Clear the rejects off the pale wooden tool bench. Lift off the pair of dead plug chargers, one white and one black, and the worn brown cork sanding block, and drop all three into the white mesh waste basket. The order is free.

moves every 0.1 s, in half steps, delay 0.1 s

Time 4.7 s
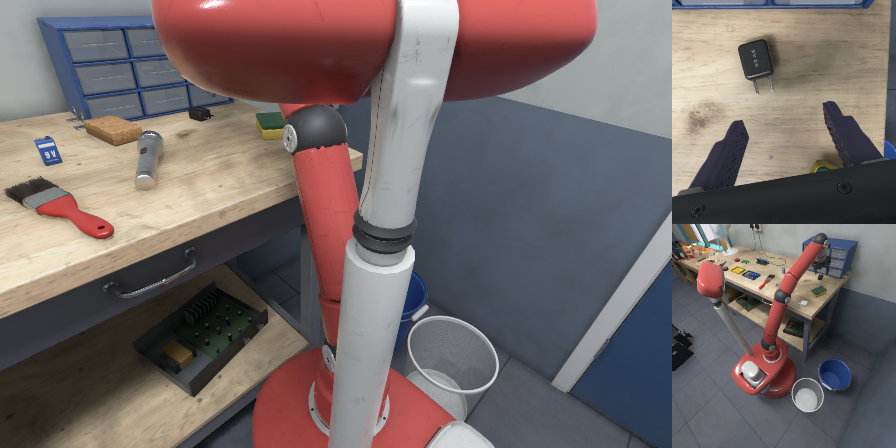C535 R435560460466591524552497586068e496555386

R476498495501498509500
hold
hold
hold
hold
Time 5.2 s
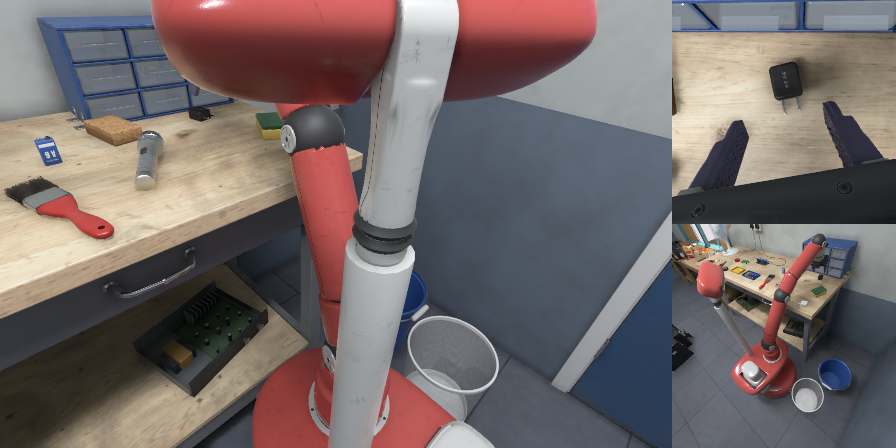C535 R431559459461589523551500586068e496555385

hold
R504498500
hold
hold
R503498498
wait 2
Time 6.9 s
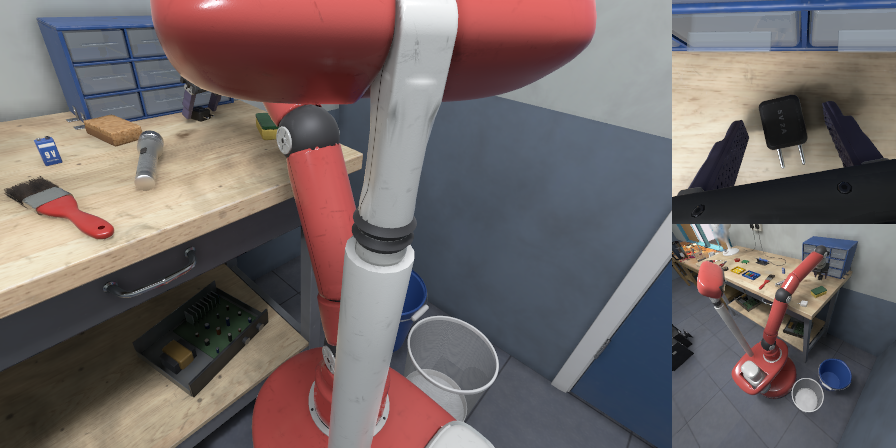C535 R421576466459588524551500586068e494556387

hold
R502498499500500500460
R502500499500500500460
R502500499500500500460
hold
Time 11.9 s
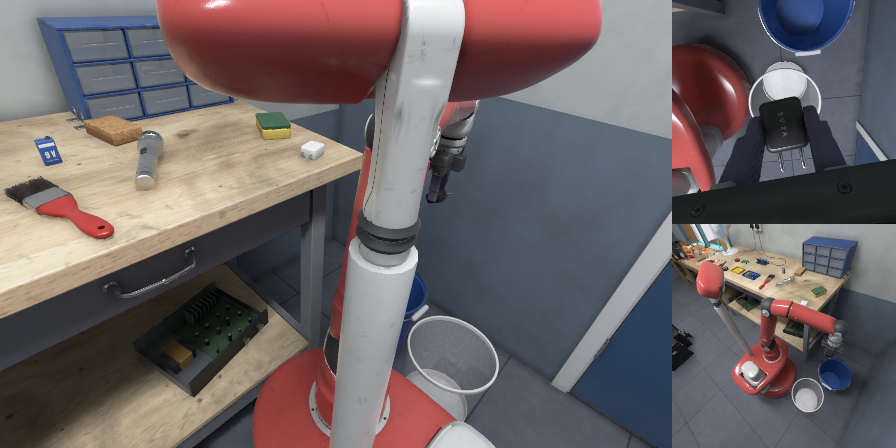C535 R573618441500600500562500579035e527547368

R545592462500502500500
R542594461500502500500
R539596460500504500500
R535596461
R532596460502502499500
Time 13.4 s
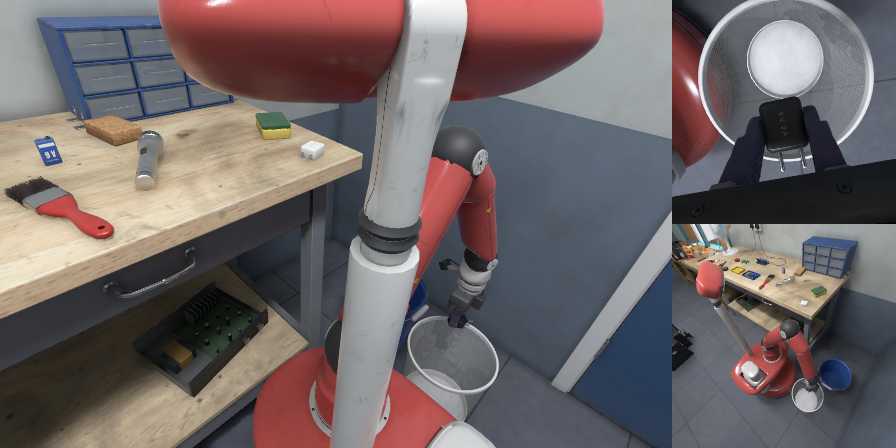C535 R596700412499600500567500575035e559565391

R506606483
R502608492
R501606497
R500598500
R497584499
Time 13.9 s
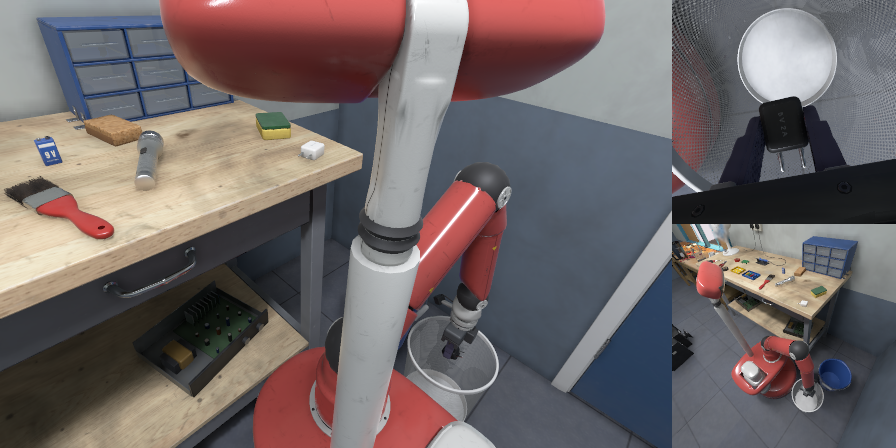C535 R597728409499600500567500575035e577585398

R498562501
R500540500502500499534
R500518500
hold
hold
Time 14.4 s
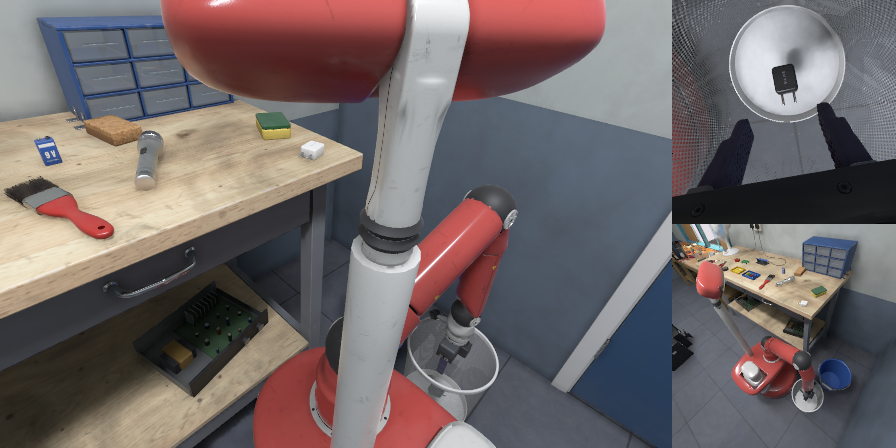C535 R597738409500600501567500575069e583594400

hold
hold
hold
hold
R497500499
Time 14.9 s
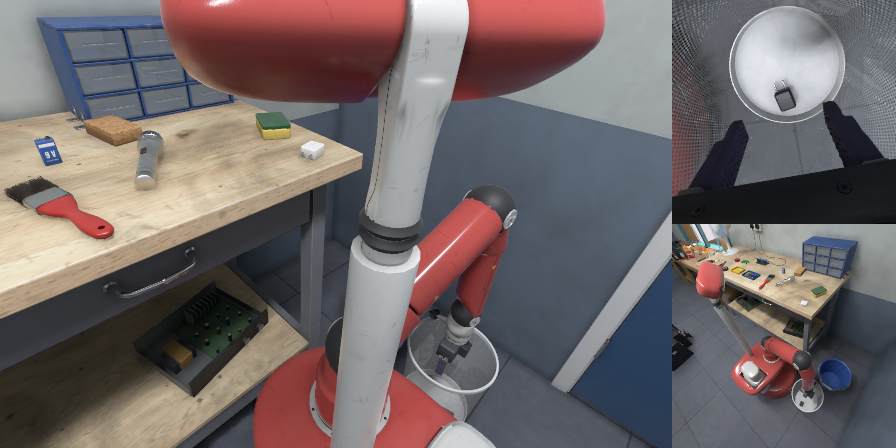C535 R597738409500600501567500575069e583594400

hold
hold
hold
R498480501
R498458501499500498500
R500430500
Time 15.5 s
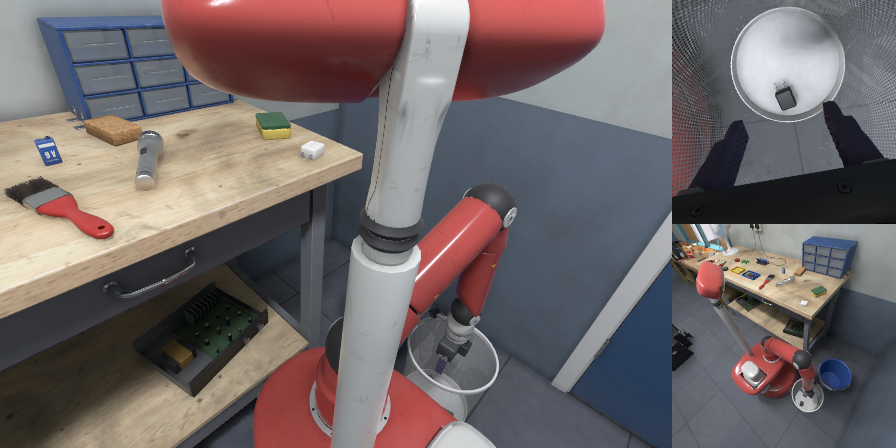C535 R597734409500600501566500575069e581590399

R500410500
R499396498498500501500e434420483
R497390499
R498388501
R497390499500500500527
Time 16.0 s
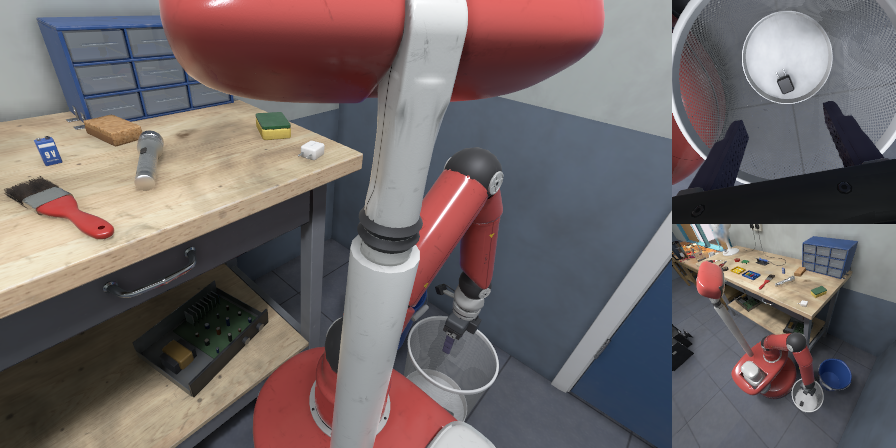C535 R597707409500600500566500575069e564569393

R495390499
R493390500
R490390499
R488390500497498499500
R486390499
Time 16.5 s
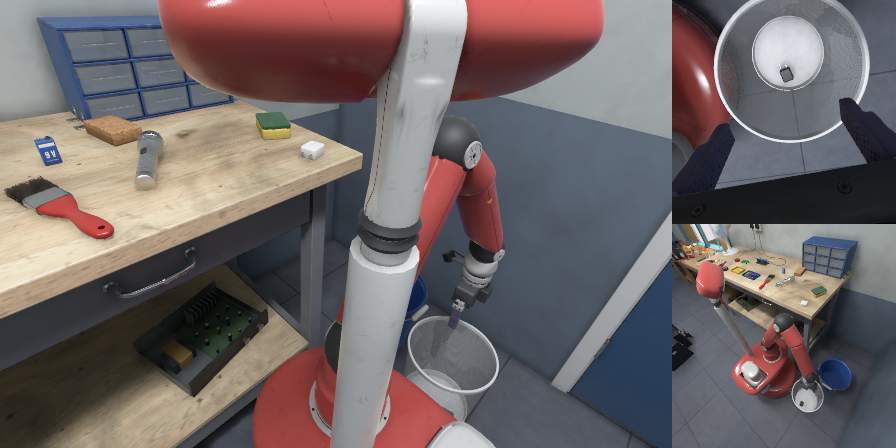C535 R594677409501600500566500575096e545553379

R483392499
R480392498
R477392500500498500500
R474392499
R471394498
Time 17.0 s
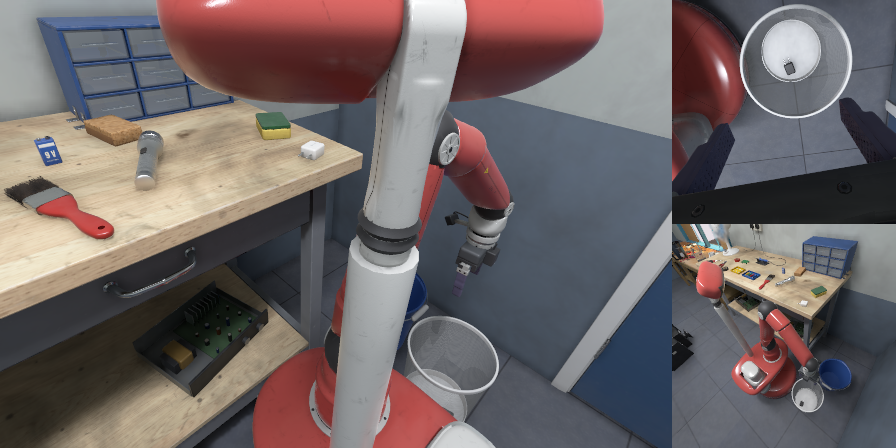C535 R589648409501600500565500576096e530546361

R467394499
R465396500498498501500
R461396500
R458398499501498502500
R453400500501498502500
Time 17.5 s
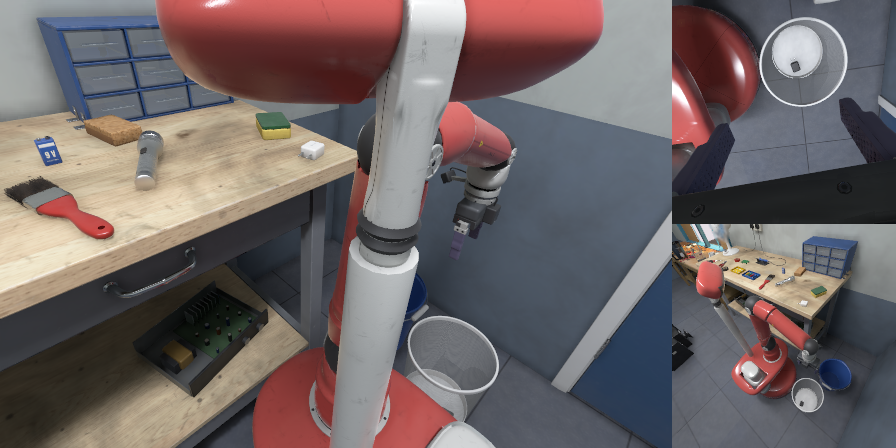C535 R578618408501600500564500577096e521544346

R451402499
R447404501498498501500
R444406500
R440408501500498500500
R436410501500498500500
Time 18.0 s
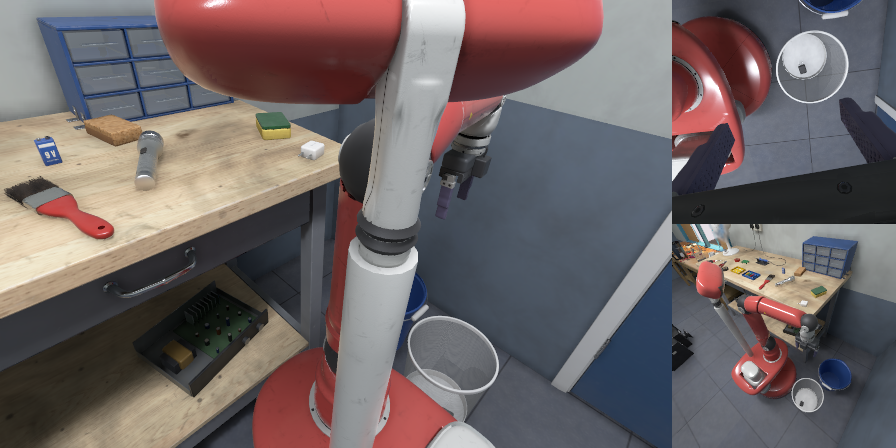C535 R565594408501600500563500577096e516544336

R431416501
R427420502498498501500e488502491
R420424503
R419428504501498502500
R413432505505496501500
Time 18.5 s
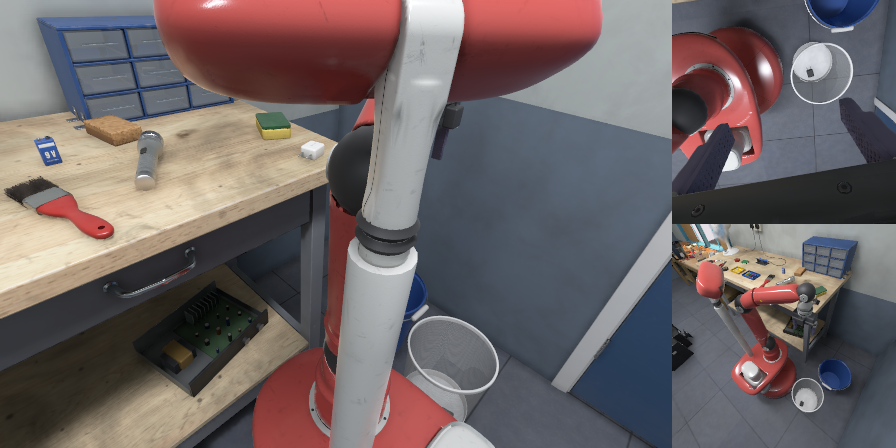C535 R544573408501600500562500578096e514545333

R408440506509498499500
R403450509512498500500
R401458510514498501500
R397466510512498505500
R392476510509498507500
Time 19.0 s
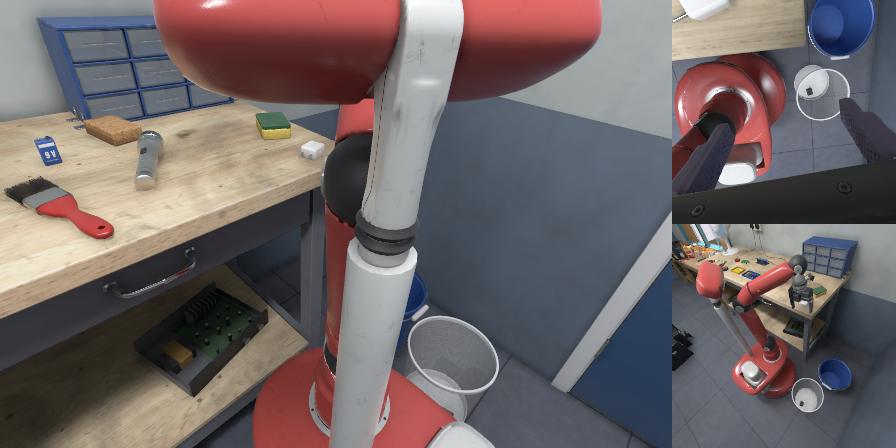C535 R518559410501599510561491579096e513546330

R392488513502498508500e493498511
R389496512500498507500e493498520
R389500512497498506500e498496529
R391502511496498505500
R393500512498498504500
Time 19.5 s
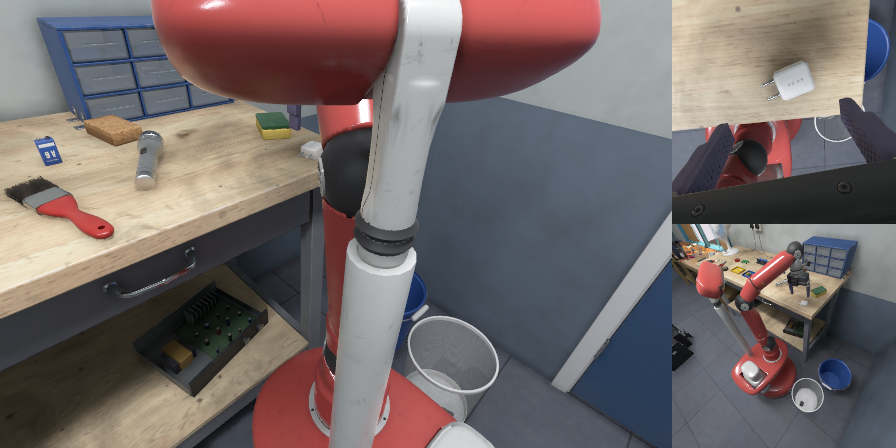C535 R488558413496599510560494580096e512545336

R391500511498498504500
R391500511498498504500
R392502513499498505500
R392500513500498507500
R391500511501498506500
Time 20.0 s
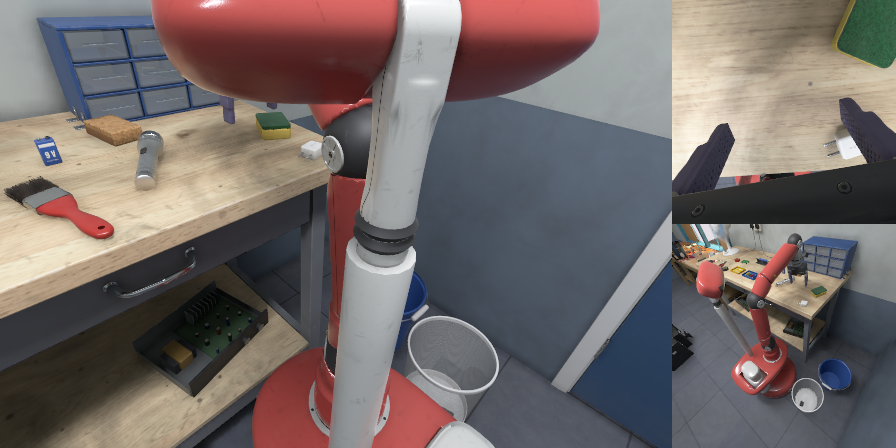C535 R458558416493599509558497581096e512544355

R391500511501498506500
R389500512502498508500
R387500513505498513500
R389498512509498515500
R392496513514498524500
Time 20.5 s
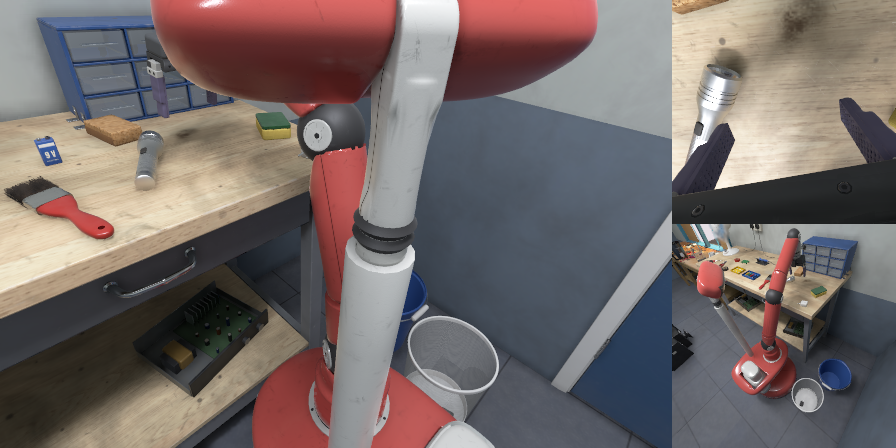C535 R428558419485598512557499582096e499551376

R393496515517498529500
R401494514520498530500
R410494514519498528500
R433496512514500524500
R456496508507500517500
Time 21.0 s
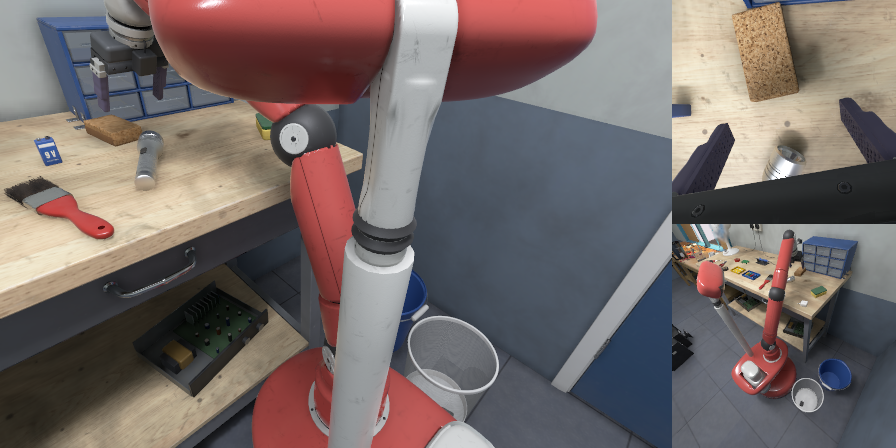C535 R401558423461588527557500582096e492553378

R481496504505500509500
hold
R504496502
hold
hold
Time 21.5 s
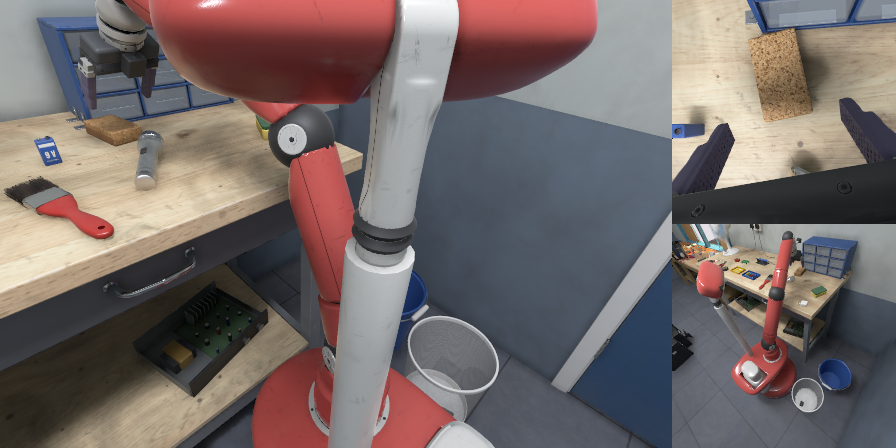C535 R400557423459587528557500582096e491553378

hold
hold
R504498500
R507498500
R507498500
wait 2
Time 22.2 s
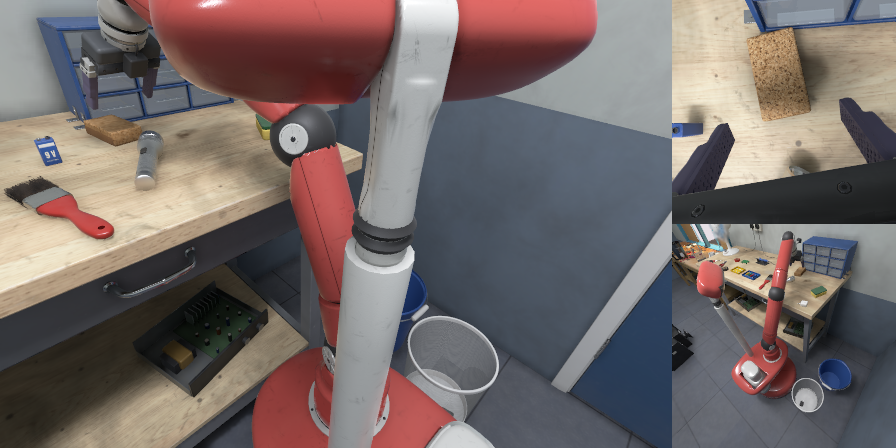C535 R400557423459587528557500582096e492553378

R493508504e496506514
R483520510e493510516
R473536518501498502500e491510517
R470546520
R471552522
R475550517
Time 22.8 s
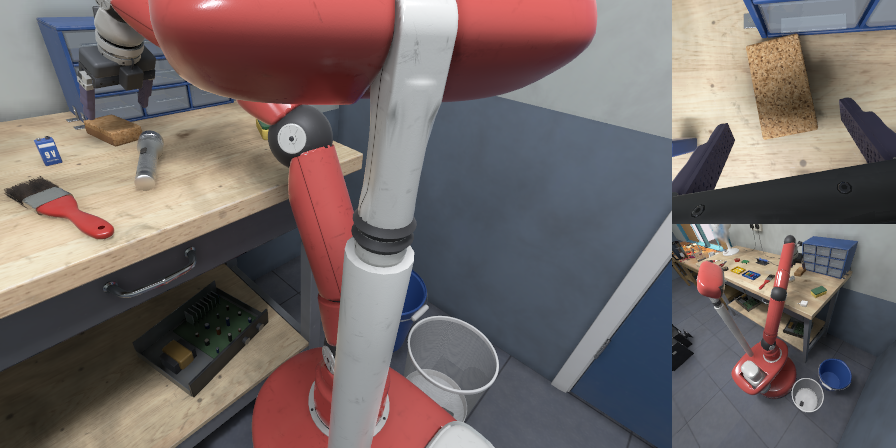C535 R394566427459587528556500583096e490555382

R480542514
R487532513
R491524508
R494516506
R498508504
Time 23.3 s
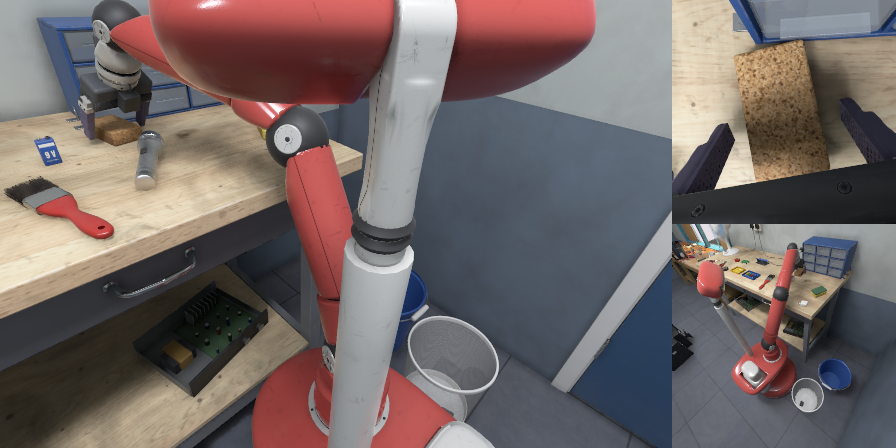C535 R389576430458587528556500583096e489556384

hold
hold
R504498500500500500460
R503498501500500500460
R502498499500500500462
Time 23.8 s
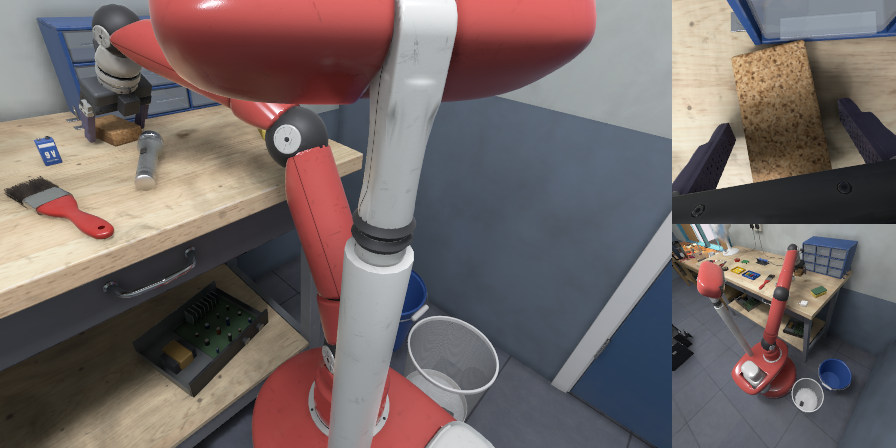C535 R389577430459587528556500583079e489556384

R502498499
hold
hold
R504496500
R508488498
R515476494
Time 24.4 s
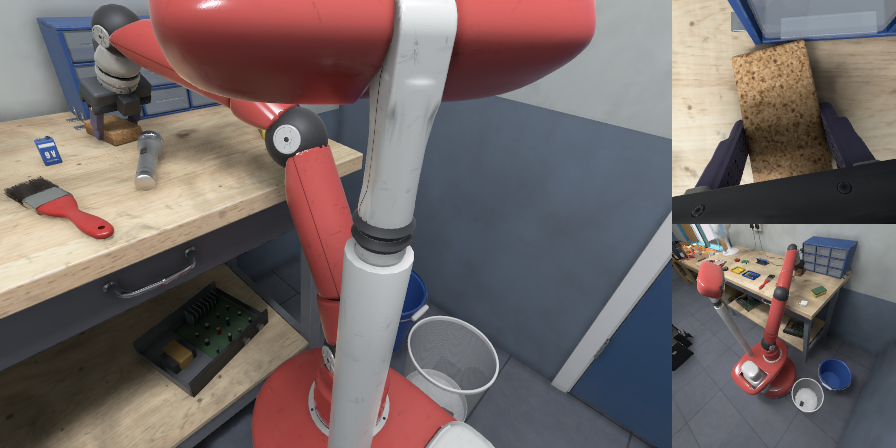C535 R389576430459587528556500583061e489556384

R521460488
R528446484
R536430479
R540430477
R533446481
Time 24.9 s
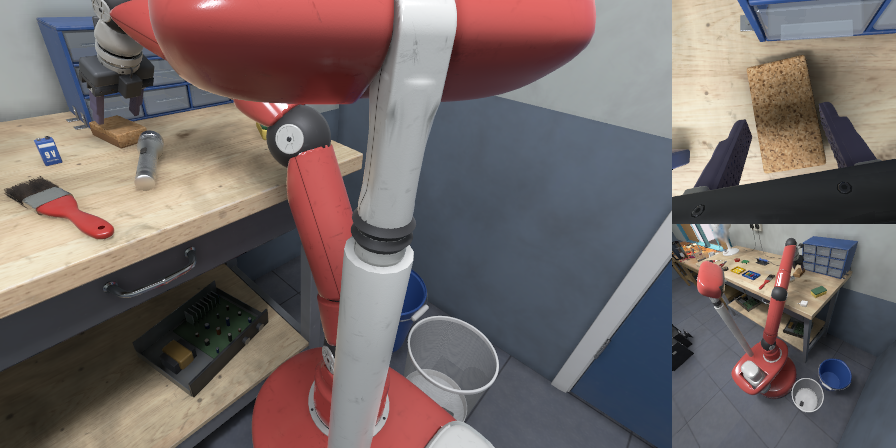C535 R395563426458586528556500583062e491554380

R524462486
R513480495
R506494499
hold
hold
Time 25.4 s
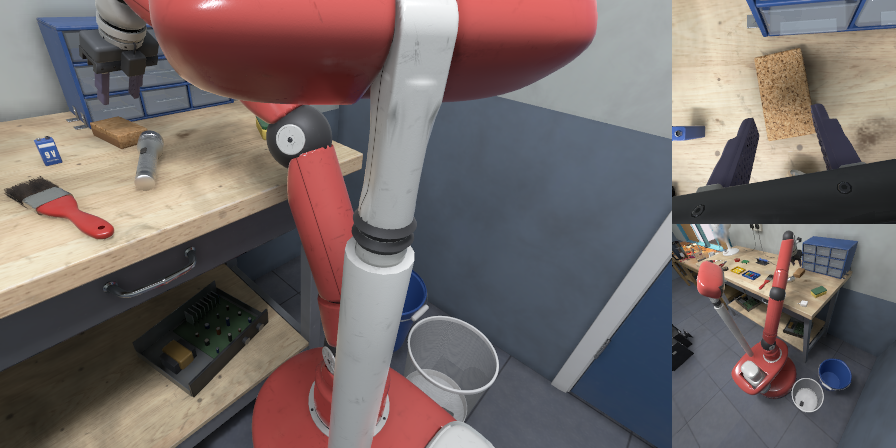C535 R399557424459587528556500583049e491554379

hold
R510498494497502495540
R519500489492502491540
R522500487491502489540
R521500488494504490531
R513498490496502493500
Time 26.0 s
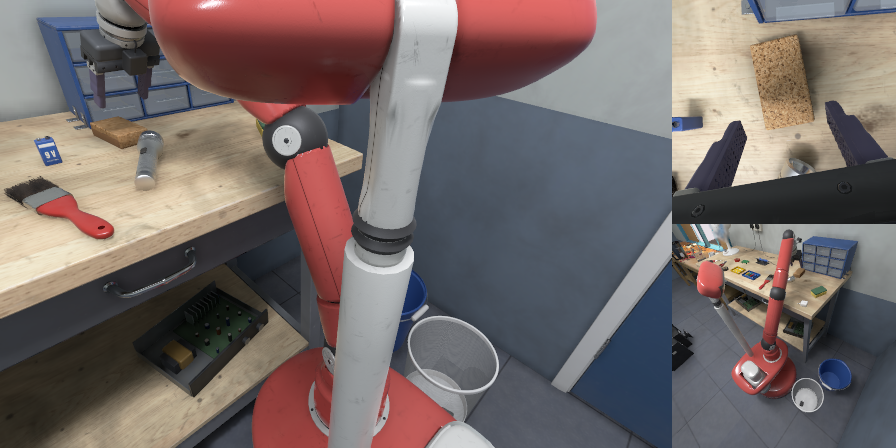C535 R402557421465590525557500582087e488555379

hold
hold
hold
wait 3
R495508508501500502500
R485520514
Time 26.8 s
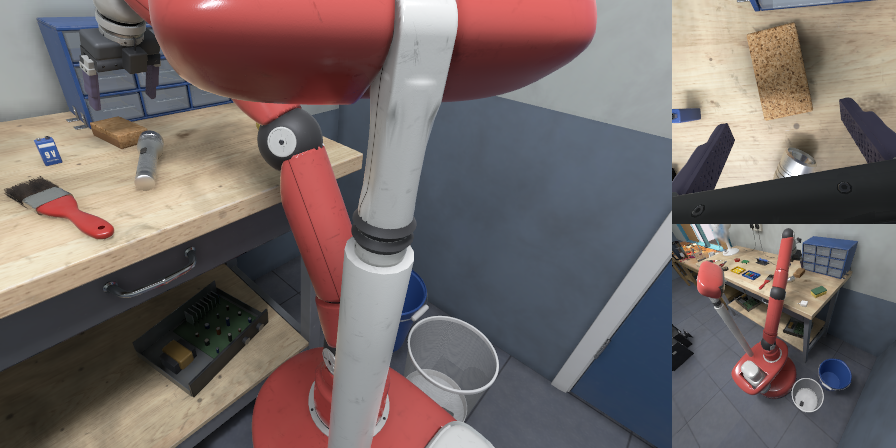C535 R402558421466591524558500582096e487555379

R479536519502502503500
R473548521
R478552518
R480552517
R487542513
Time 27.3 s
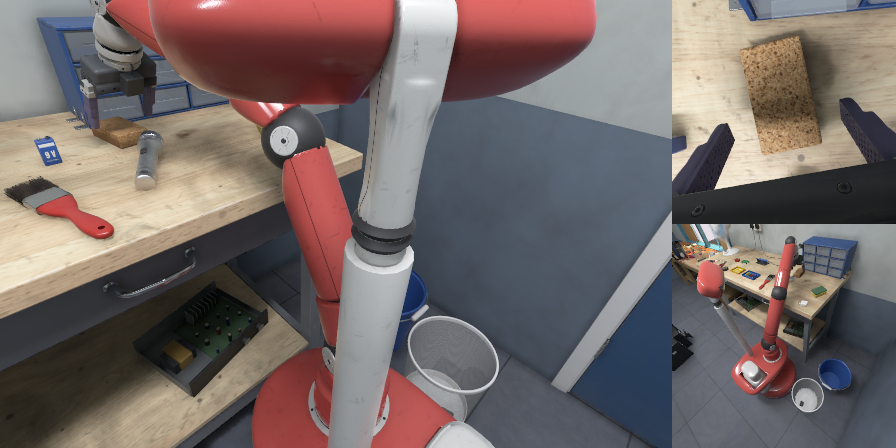C535 R396570426466591525559500581096e488556382

R489534509
R492524507
R496516505
R499508503
hold
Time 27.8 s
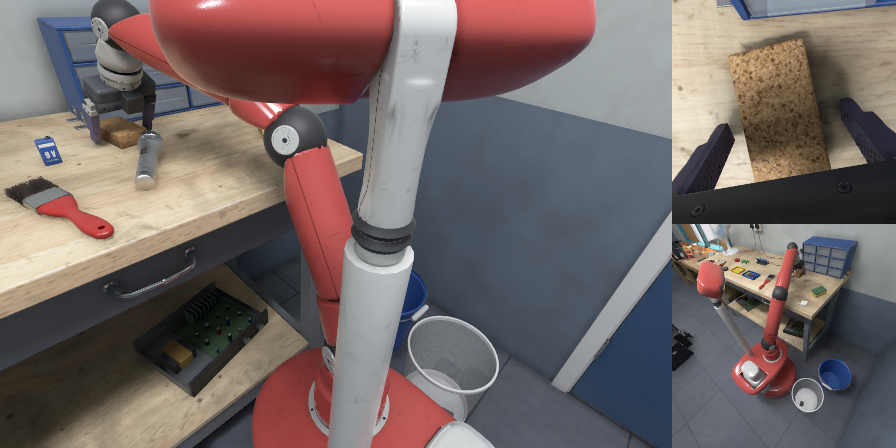C535 R393577428465590525558500581096e489556382

hold
R503498498501500502460
R503498498501500502460
R502498499500500500460
R503498501500500500472
hold
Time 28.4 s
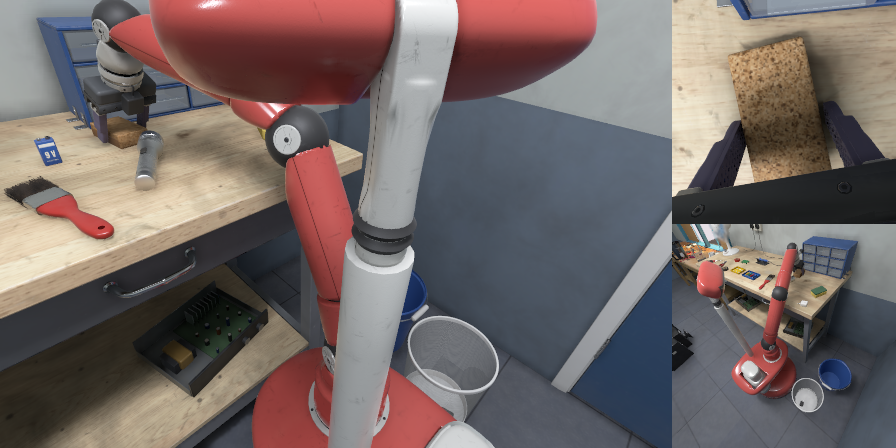C535 R393577428465590525558500581061e489556382

hold
hold
R507488496
R512476493
R521458488
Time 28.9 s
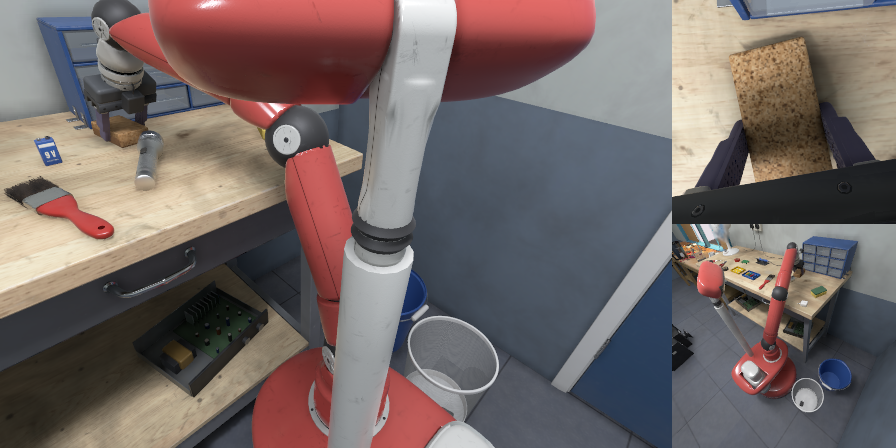C535 R394574427465590526559500581061e490555381

R528446484
R536436479
R540434477
R533444481
R523462488
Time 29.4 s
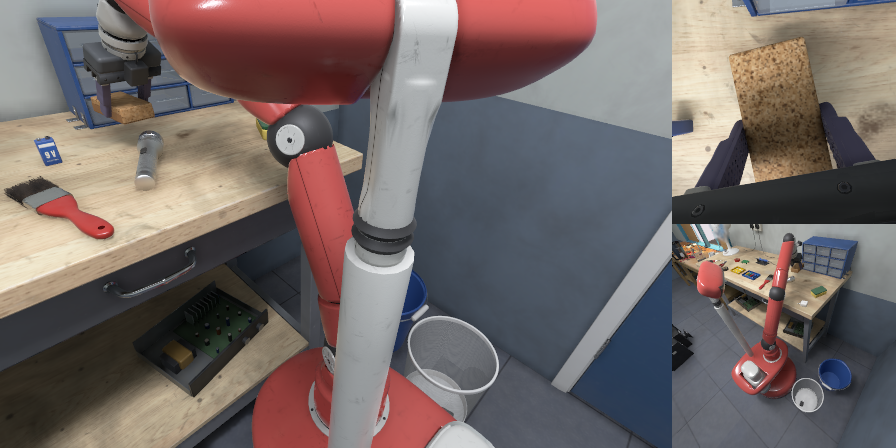C535 R402559422465590526558500581061e491553378

R513480495
R508492498
hold
hold
R521500497498500497500
R544500495494500490500
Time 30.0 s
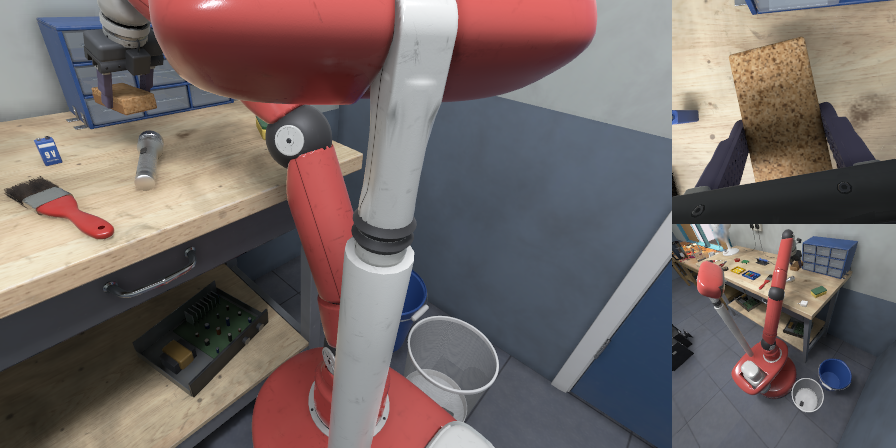C535 R404557421465590525558500581061e491553377

R575498493488500484500
R597500491484500477500
R613500487483500475500e543488493
R619502485483500475500
R623500488487502482500
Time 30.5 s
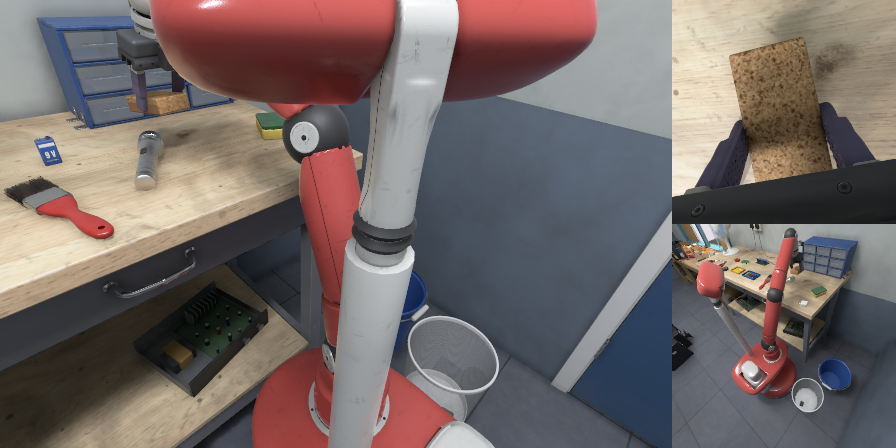C535 R427557418482597514558499581061e502549374

R619498490493502488500
R619498490497502490500
R618500491498500492500
R616500492499500494500
R616498492500502496500
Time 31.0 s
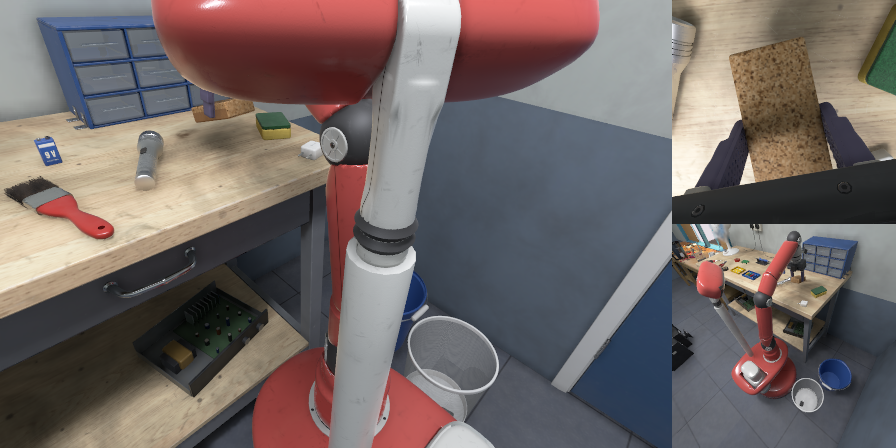C535 R461558415491599509559498581061e512544351

R616498492502502496500
R618498491502502496500
R618498491502502496500
R617500494503502494500
R617500494503502494500
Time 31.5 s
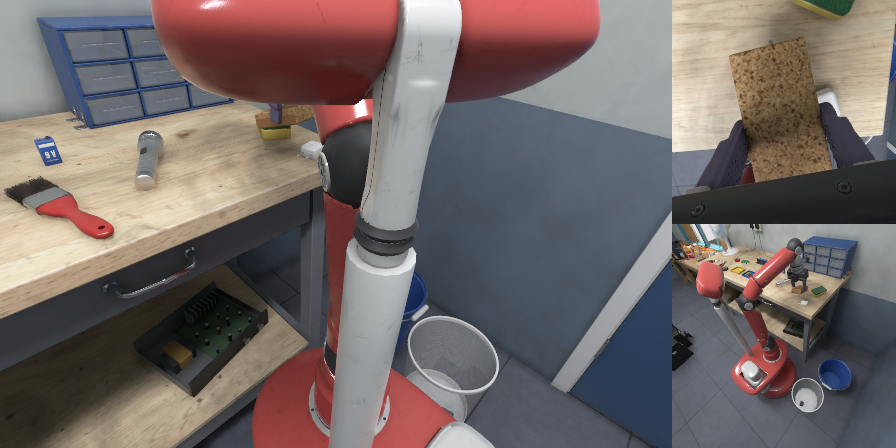C535 R489558413494599511560495580061e512545334

R617502494503502494500
R617508494499502494500
R615516495495502491500e497502495
R613526494491502493500
R608536494488502495500
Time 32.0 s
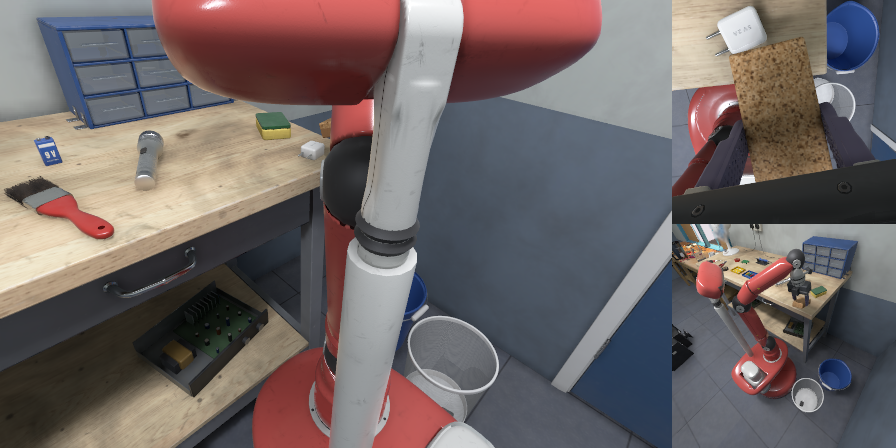C535 R519560410499599510561492579061e512546330

R604546494485502498500
R599556495486502499500
R595564495491502501500
R590570498
R583576499499502498500
